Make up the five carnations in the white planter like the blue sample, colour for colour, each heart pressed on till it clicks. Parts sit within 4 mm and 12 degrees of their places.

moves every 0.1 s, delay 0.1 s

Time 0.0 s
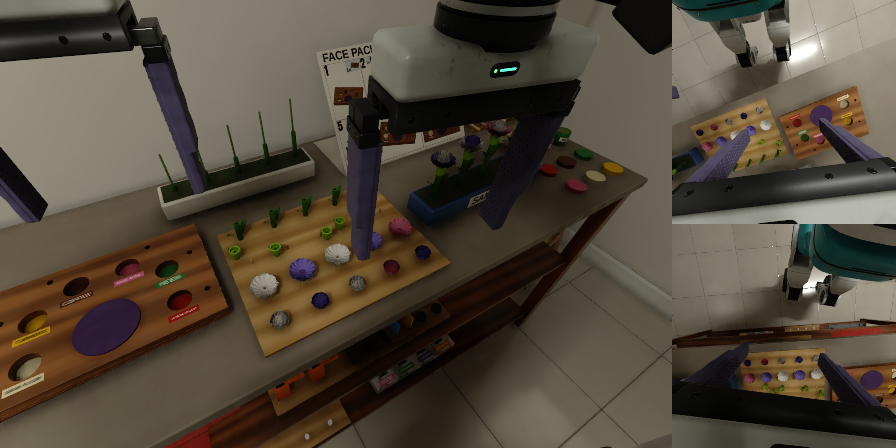C545 R522561305500600500404500472128e589527313 L450553309500600500404500472128e396507261 E484545

hold
E508499
E527498
E556496
E587494
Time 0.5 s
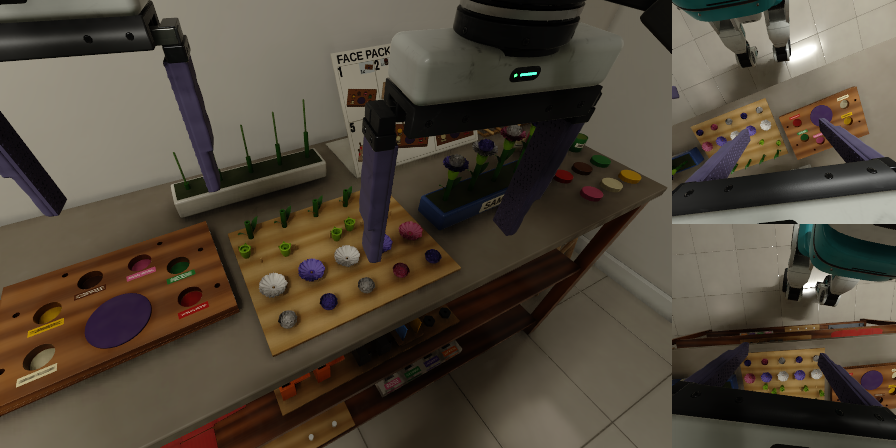C545 R530561302500600500402500482128e597527304 L458553314500600500402500482128e400507272 E489545

E615492
E637491
E650490
E655489
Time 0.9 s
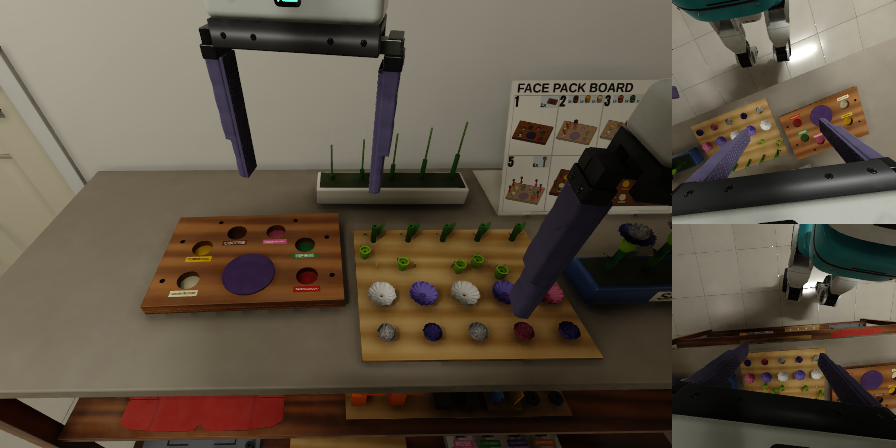C543 R563562275500600500407500537128e621528241 L509553323500600500407500537128e437508318 E522542

E651489
E639490
E617492
E589494
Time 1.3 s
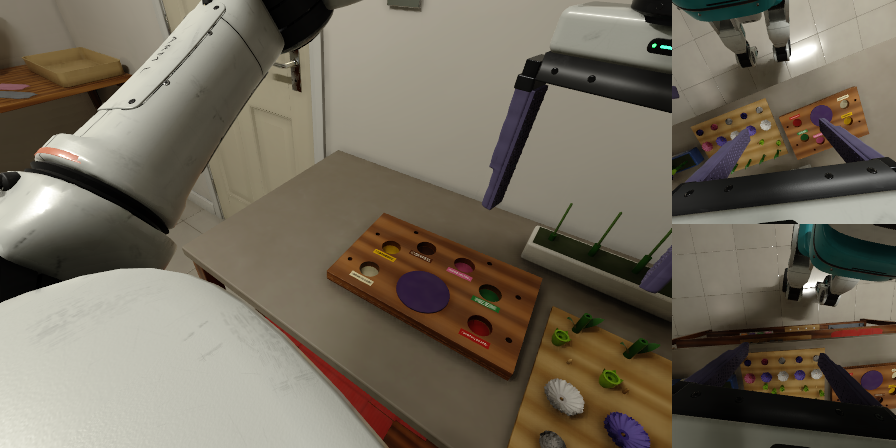C540 R578563229500600500447500585128e604529167 L562554299500600500447500585128e501509338 E558540

E556496
hold
hold
hold
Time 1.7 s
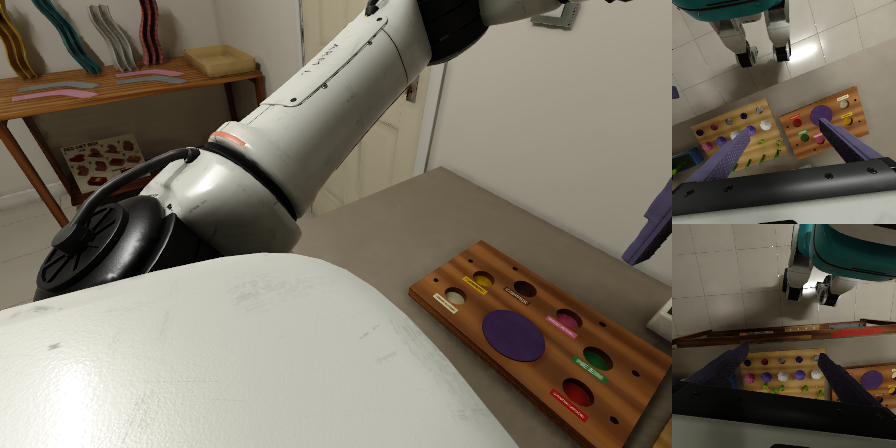C539 R576563214500600500464500593128e590529148 L574555286500600500464500593128e522509336 E569539

hold
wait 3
R500497500e500497500 L500497500e500497500
R500490500e500490500 L500490500e500490500
R500482500e500482500 L500482500e500482500
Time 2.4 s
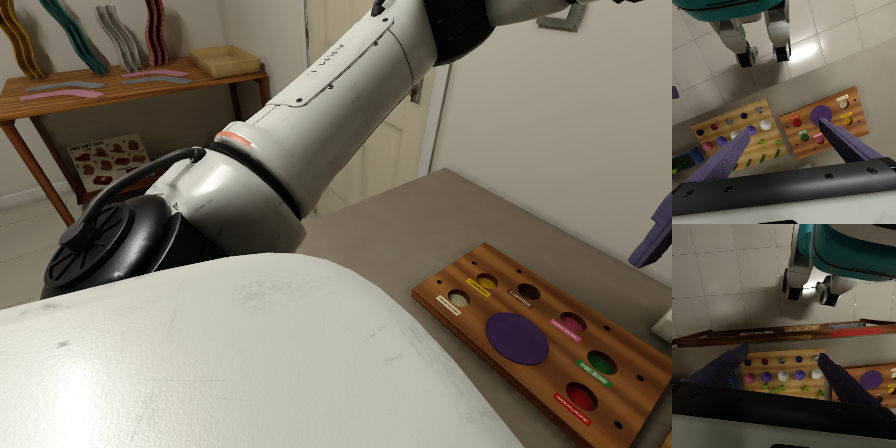C539 R576563213500600500464500593128e590529148 L574554286500600500464500593128e522509335 E569539

R500476500e500478501 L500476500e500478499
R500475500e500477501 L500475500e500478499
R500477500e500478501 L500477500e500479499
R500481500e500480500 L500481500e500480500
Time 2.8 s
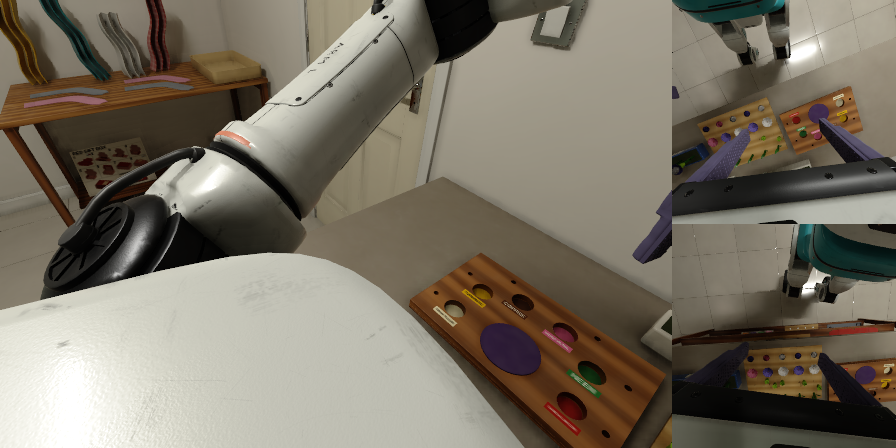C539 R576561213500600500464500593128e590528148 L574553286500600500464500593128e522509335 E569539

R500483500e500482499 L500483500e500481501
R500488500e500485499 L500488500e500484502
hold
hold
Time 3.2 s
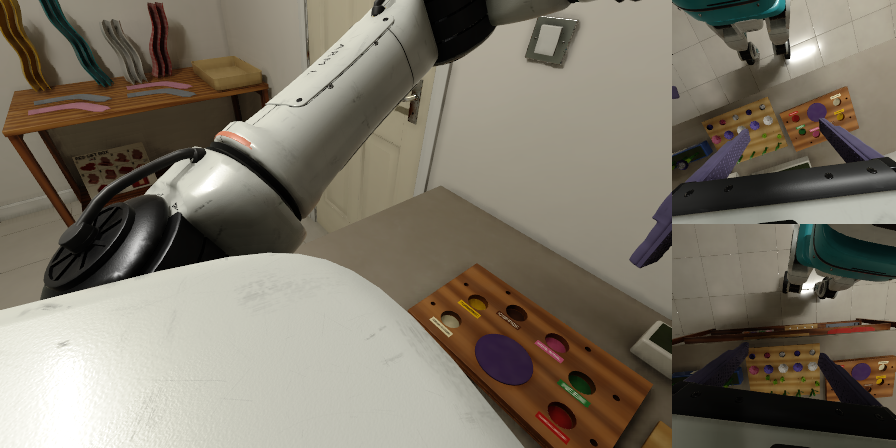C539 R576563213500600500464500593128e590529148 L574555286500600500464500593128e522510336 E569539

hold
hold
hold
L496504512500495500460e489496507
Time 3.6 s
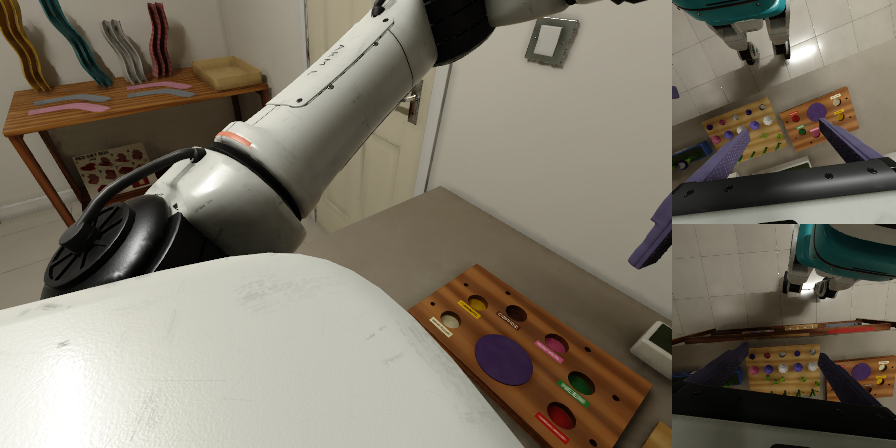C539 R576563213500600500464500593128e590529148 L574555286500600500464500593128e522509335 E569539

L493510526500490500460e479497516
L490514535500486500460e476505522
L489516539500483500460e474510524
L488517542500481500460
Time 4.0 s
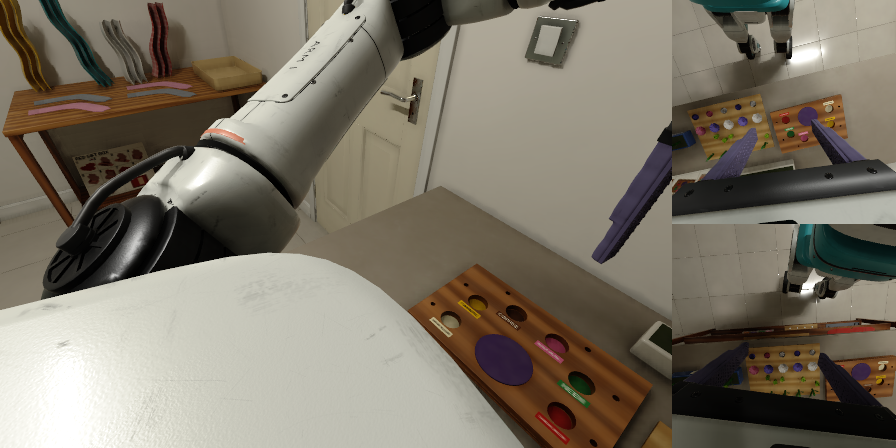C539 R576563213500600500464500593128e590529148 L571560298500600500449500586090e515510341 E569539

L488516543500481500460
L488515543500482500460
L488515544500482501472
L488515543500482501500
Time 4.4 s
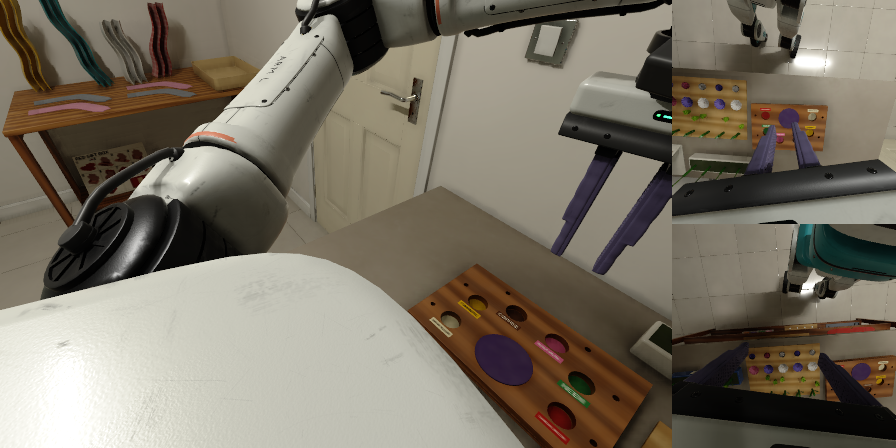C539 R576563213500600500464500593128e590529148 L566567317501600499426501567021e502516351 E569539

L488516543501482500500e474511512
L488516543501481500500e474509510
L487515543500481500500
L486516542500482500500
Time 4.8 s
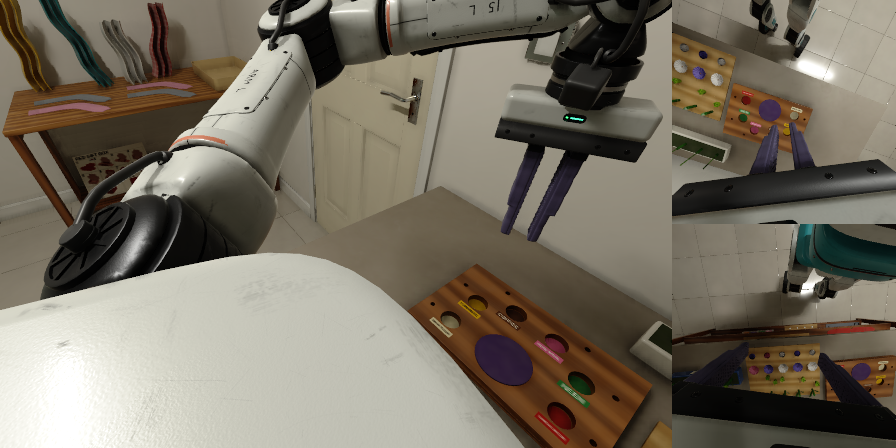C539 R576563213500600500464500593128e590529148 L559575339500600499408501540021e488523358 E569539

L485518540501482500500
L482518538501482500500
L479518538501482500500
L476518538500481500500
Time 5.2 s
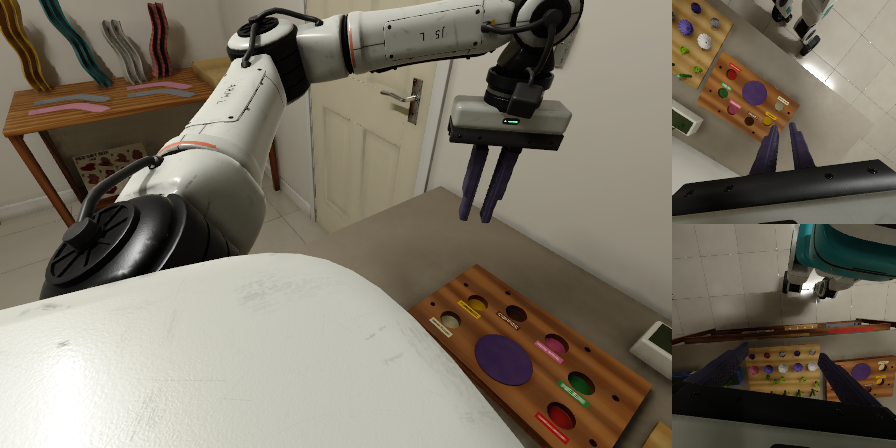C539 R576563213500600500464500593128e590529148 L553582354501600500401501517021e480528360 E569539

L474517538500481500500
L474517536501482501500
L474518535501482501500
R500500500 L474519535500482500500
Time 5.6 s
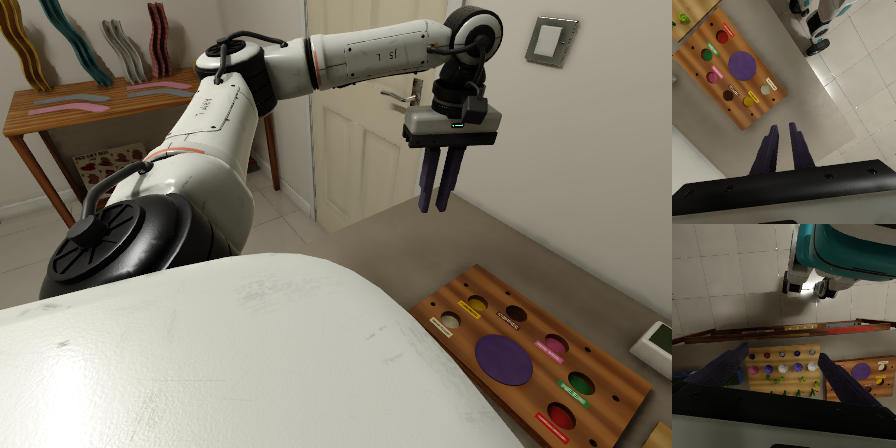C539 R576563213500600500464500593128e590529148 L540591373500600500401500484021e466535361 E569539

L474519536500482500500
L473518536501482500500
L474517534501482500500
L479514528500485500500
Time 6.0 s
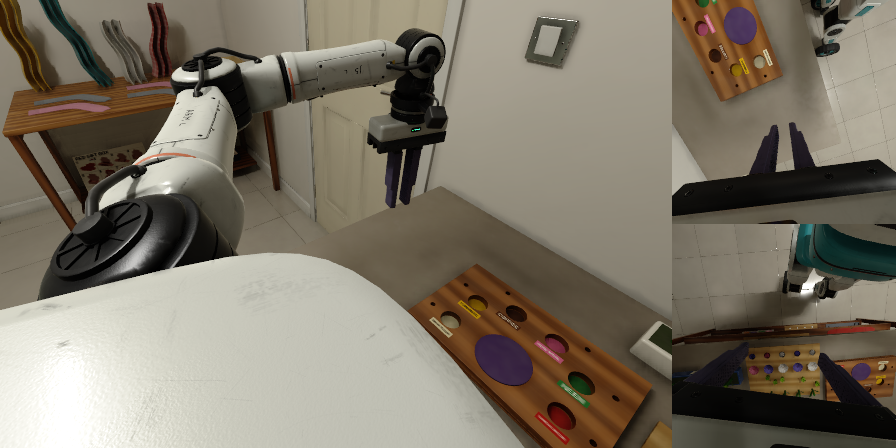C539 R576563213500600500464500593128e590529148 L528599389500600500410500457021e459539360 E569539

L484510520500490500500
L492505511501495500500
L498501503
hold
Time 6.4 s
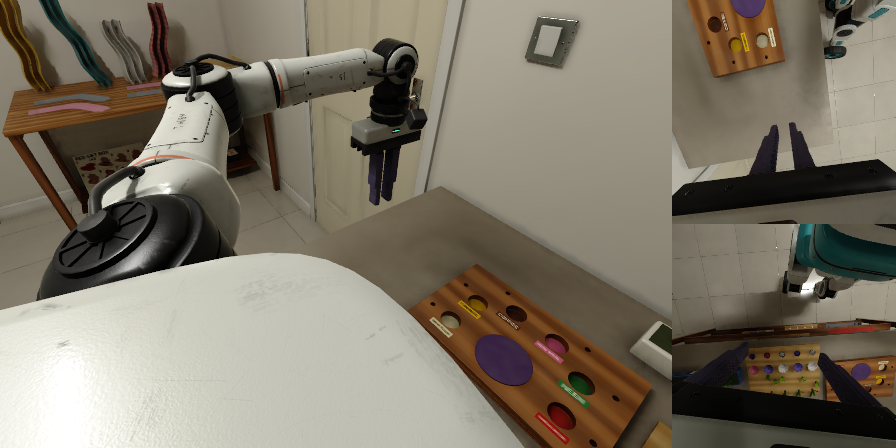C539 R576563213500600500464500593128e590529148 L524602394500600500414500448021e457539360 E569539

L500500500
hold
B501500496
B502500488
B503500480
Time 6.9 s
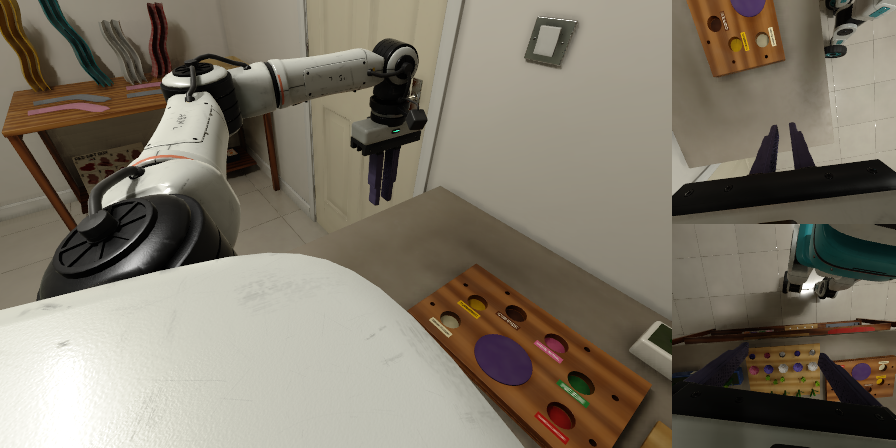C539 R576563213500600500464500593128e590529148 L524602394500600500414500449021e457539360 E569539

B505500472
L501500500 B506500464
L502500500 B507500457
R500500499 B508499450
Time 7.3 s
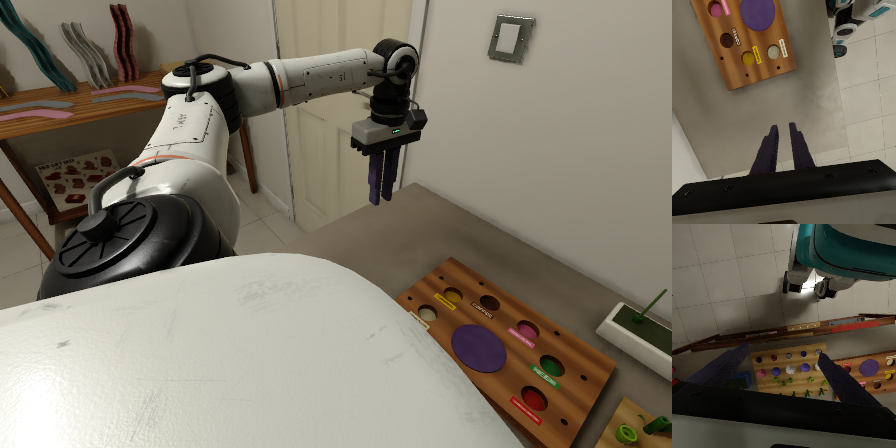C539 R576563213500600500464500593128e590529148 L524602394500600500414500449021e457539360 E569539

B509499444
B510499438
L501500500 B511500433
B512500429
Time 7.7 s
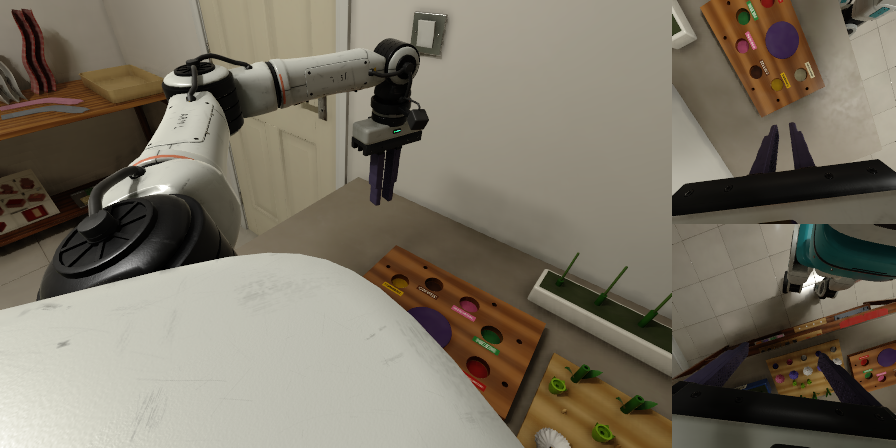C539 R576563213500600500464500593128e588529145 L524602394500600500414500449021e462539361 E569539

B512499426
R500500499 B513499423
L500499499 B513499421
B513499420
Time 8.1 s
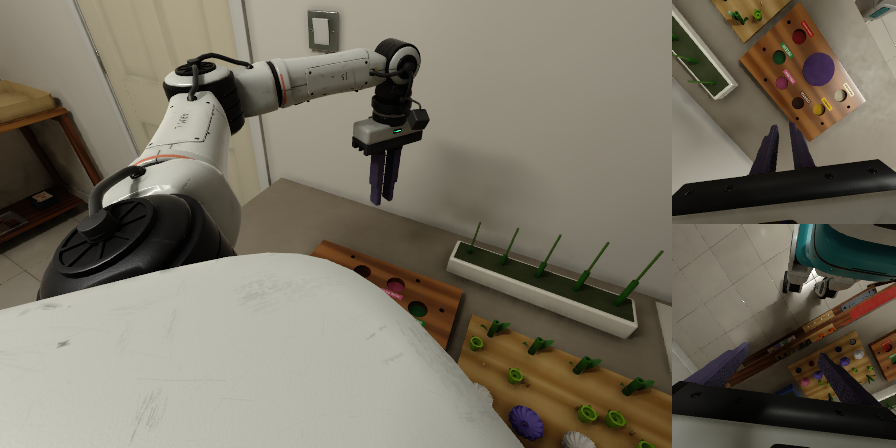C539 R576563213500600500464500593128e588529144 L524602394500600500414500449021e462539361 E569539

B513499420
B513499420
B513499421
B513499424
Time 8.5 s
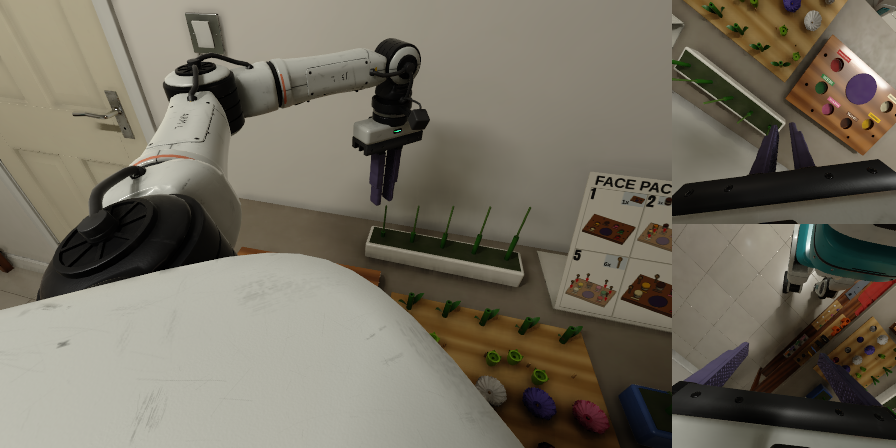C539 R576563213500600500464500593128e590529147 L524602394500600500414500449021e457539360 E569539

B512499428
B511499432
R500500500 B510499436
B510500441
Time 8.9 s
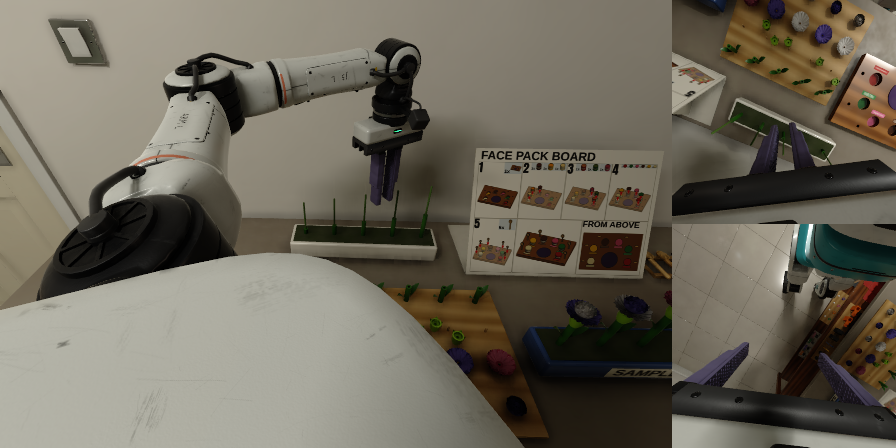C539 R576563213500600500464500593128e588529145 L524602394500600500414500449021e461539361 E569539

B509500447
B507500454
L499500500 B506500461
B505500469
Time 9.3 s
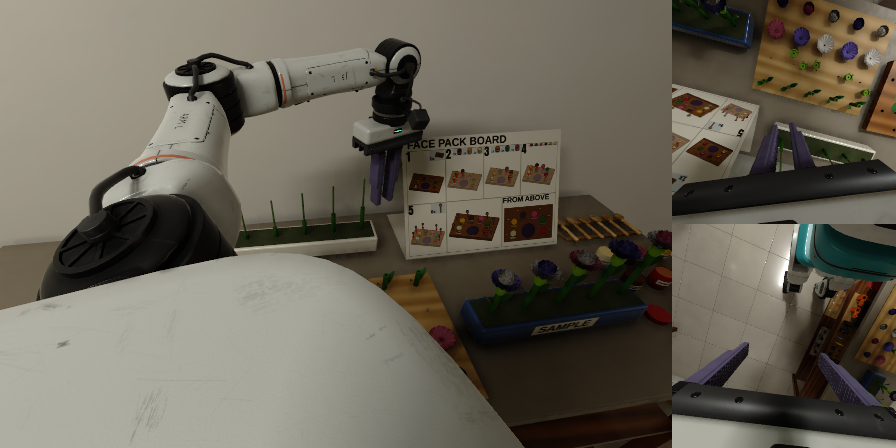C539 R576563213500600500464500593128e590529147 L524602394500600500414500449021e457539360 E569539

R500500501 L499500501 B504500477
L499500501 B503500485
L498500500 B501500492
B494500491
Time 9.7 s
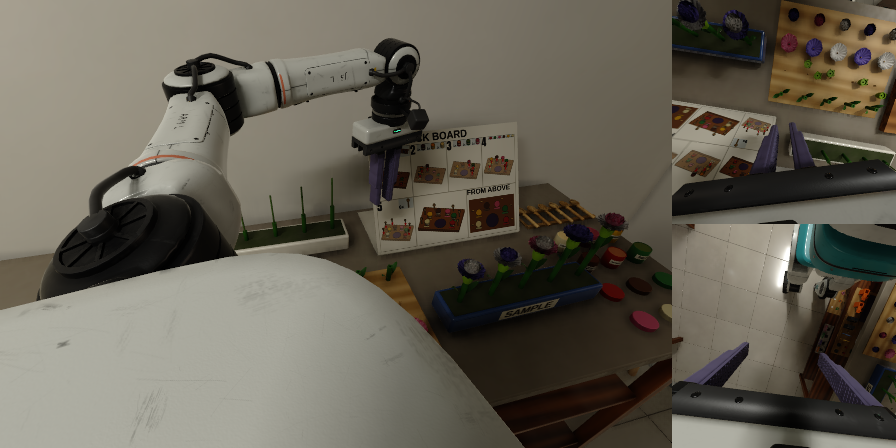C539 R576563213500600500464500593128e590529147 L524602394500600500414500449021e457539360 E569539

B480500478
L500499499 B467501462
B460501454
L500499499 B464501458
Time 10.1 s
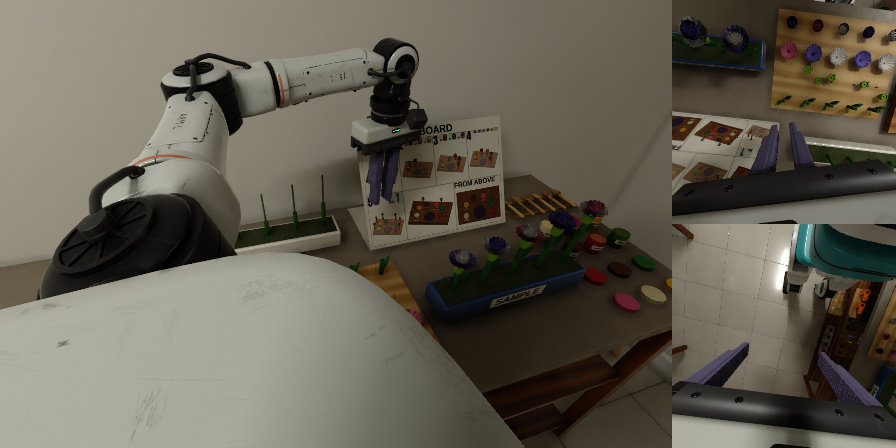C539 R576563213500600500464500593128e589529147 L524602394500600500414500449021e456539360 E569539

B476501473
L501502502
R502501503 L500502502
hold
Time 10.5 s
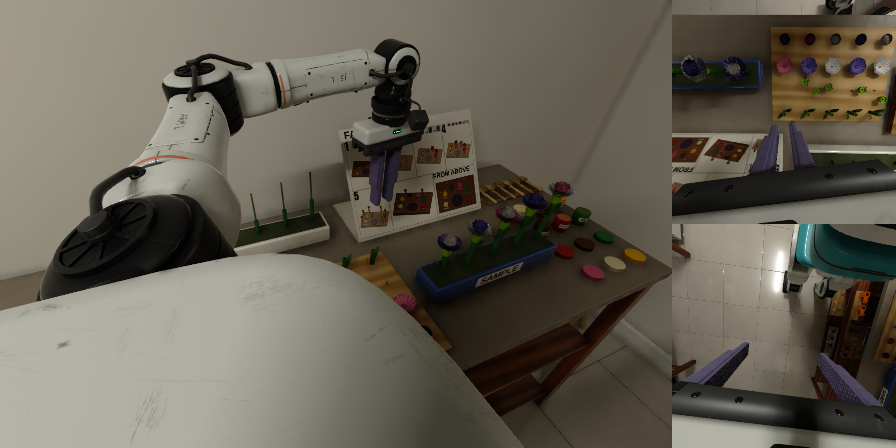C539 R576563213500600501464500593128e590529148 L524602394500600500414501449021e458539360 E569539

hold
hold
hold
hold
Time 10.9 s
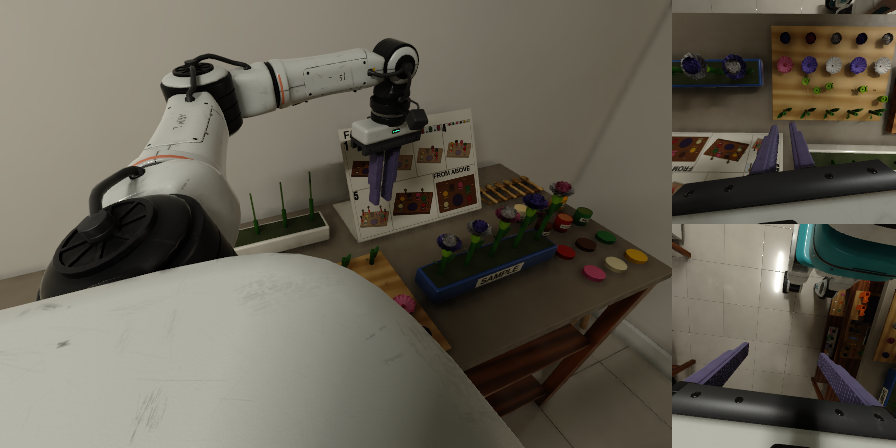C539 R576563214500600500464500593128e590529148 L524602394500600500414500449021e457539360 E569539

L499514500
L498528500500499500500
L498540501
L499547502500499500500
